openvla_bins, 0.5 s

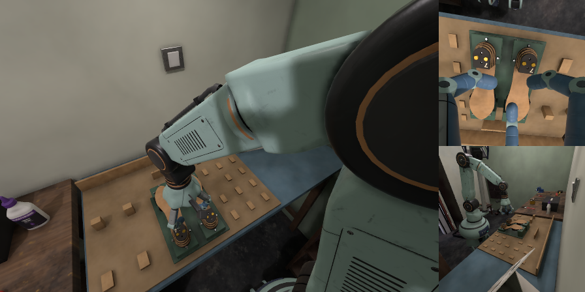R -95 191 535, 0 74 68, -99 11 -12, 45, tips 0 -31 133, 27 15 133, -26 15 133. Base. Camera 676, 0 -73 -68

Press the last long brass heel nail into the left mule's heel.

done
